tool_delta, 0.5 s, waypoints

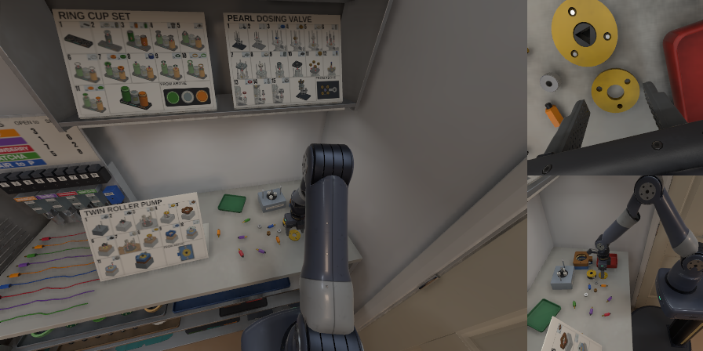R 151 739 498, 0 100 -1, 98 0 21, 64. Base. Camera 774, 0 62 78, 100 0 0

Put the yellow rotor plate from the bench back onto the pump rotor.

R500501522500499499505 B500500501
